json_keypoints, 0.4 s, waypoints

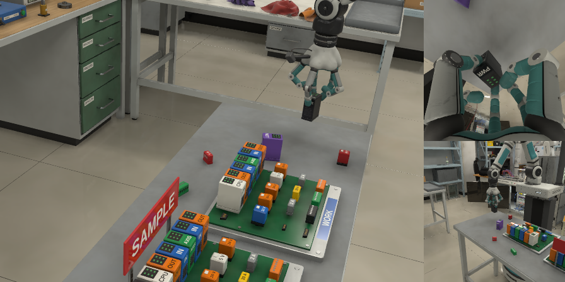R 445 -111 124, 0 -1 -100, -23 -97 1, 43, tips 0 -48 146, 26 -9 109, 11 17 148, -11 17 147, -25 -8 108. Base. Camera 300 1332 685, 25 -85 -46, -94 -32 8
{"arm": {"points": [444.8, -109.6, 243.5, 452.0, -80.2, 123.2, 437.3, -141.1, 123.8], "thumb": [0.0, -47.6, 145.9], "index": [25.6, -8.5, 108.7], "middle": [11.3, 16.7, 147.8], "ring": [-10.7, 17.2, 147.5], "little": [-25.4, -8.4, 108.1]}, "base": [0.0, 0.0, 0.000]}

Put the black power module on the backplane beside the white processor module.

{"arm": {"points": [477.1, 14.1, 271.4, 472.5, 37.6, 151.5, 482.3, -8.3, 151.4], "thumb": [0.0, -42.1, 144.7], "index": [25.7, -8.7, 108.9], "middle": [11.1, 13.6, 146.6], "ring": [-10.1, 13.6, 146.1], "little": [-25.5, -7.9, 108.7]}}
